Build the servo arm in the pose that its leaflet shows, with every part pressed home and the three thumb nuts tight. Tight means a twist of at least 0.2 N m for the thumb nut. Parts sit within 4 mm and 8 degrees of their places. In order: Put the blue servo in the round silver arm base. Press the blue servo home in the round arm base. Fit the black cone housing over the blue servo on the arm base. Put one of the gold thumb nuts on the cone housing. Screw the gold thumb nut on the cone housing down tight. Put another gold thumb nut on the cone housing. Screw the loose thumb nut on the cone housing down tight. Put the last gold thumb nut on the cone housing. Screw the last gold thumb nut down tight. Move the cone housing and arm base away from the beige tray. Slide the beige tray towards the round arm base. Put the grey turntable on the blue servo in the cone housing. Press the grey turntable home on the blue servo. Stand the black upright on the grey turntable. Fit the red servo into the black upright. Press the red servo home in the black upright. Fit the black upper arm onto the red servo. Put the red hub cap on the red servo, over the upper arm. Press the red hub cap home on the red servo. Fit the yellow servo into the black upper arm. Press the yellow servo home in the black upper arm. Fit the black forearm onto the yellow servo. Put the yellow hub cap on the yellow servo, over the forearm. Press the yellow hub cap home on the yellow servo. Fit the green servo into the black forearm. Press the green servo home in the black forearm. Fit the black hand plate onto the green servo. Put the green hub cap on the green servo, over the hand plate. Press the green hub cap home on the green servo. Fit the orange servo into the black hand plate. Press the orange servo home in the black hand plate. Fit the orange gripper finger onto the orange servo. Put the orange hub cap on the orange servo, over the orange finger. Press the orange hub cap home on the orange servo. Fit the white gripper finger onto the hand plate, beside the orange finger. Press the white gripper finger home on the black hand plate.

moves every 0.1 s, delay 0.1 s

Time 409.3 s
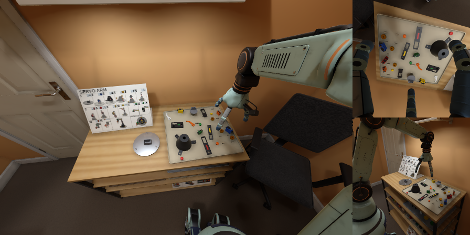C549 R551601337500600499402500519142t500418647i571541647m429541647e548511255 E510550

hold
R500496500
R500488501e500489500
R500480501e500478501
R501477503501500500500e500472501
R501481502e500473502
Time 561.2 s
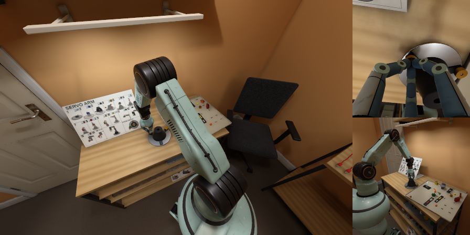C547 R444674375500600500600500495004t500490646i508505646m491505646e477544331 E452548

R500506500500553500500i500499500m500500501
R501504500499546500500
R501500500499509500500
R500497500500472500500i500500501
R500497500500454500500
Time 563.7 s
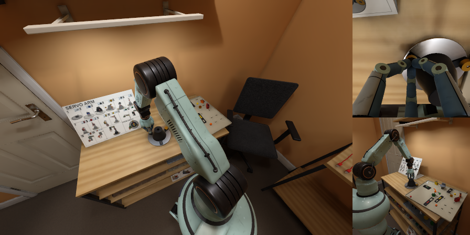C547 R444674375500600500597500476003t500491646i509505646m492505646e477544331 E452548

R501504500500546500500t500498501
R501500500500510499500i500501501m499500501
R501497500500471499500
R500497500500454500500
R500498500500450500500
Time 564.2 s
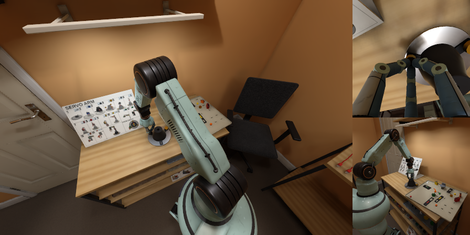C547 R445673375500600500592500461005t500489647i509506647m491505647e478544330 E452548

R500500500500449500500t500501500i500499500m501500500
R500503500500456500500
R500506500500491500500
R500507500500531500500
R500507500500548500500
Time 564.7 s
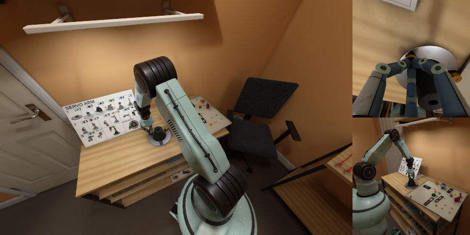C547 R445674375500600500599500513003t500490647i509504647m492506647e478544331 E452548

R500508500500552500500i500501500
R500506501499551500500
R500504501499544500500t500499500i500501500m499499500
R500501500500509500500
R500498500500471499500
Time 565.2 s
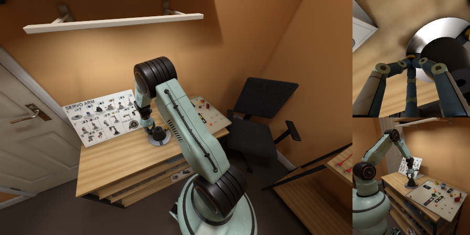C547 R445674375500600499576500436003t500490647i509505646m491506647e478544331 E452548

R500496500500454499500
R500497500500450500500
R501502500500448500500
R501505500500452500500
R500504500500471500500
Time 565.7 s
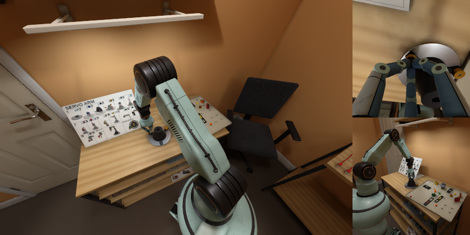C547 R445674375500600500598500518004t500490647i509505647m491505647e478544331 E452548

R500502500500491500500
Rm501501500
Ri500499500
R500502500500504500500
R500504500500522500500
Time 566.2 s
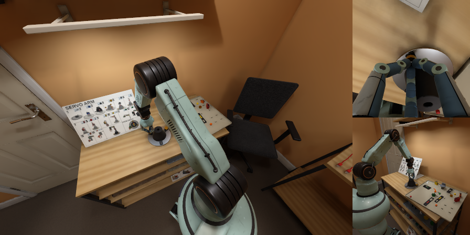C547 R445674375500600500594500533004t500490646i508505646m491504646e478544331 E452548

R500506500500541500500
R500507500500549500500
R500507500500551500500t500500501m500501501
R500505500500552500500i501500501
R500504500499545500500
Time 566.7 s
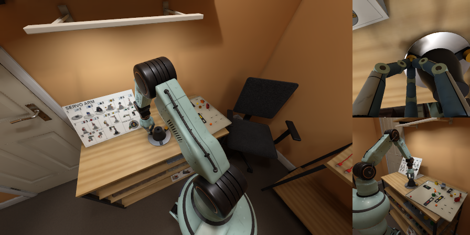C547 R444674375500600500590500457003t500490646i509505646m492505646e477544331 E452548

R501500500499509500500
R501497500500471500500
R500497500500454500500
R500498500500449499500i499500500
R500501500500449499500t500500499i499500499
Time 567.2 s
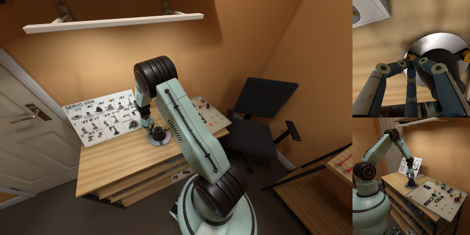C547 R445673375500600499598500480004t500490647i509505647m492506647e478544331 E452548

R500503500500457500500m500499499
R500506500500492501500
R500507500500530500500
R500506500500548500500
R500506500500552500500t500499501m499500501
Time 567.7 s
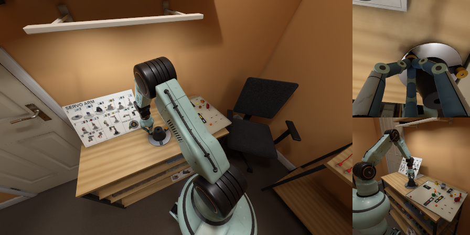C547 R444674375500600500600500495003t500491646i508505646m492505646e477545331 E452548

R500505500500552500500i500500501
R500503500500544500500m498500501
R501500500500509500500i501501501
R500497500500471500500t500499501m498500501
R500496500500454500500
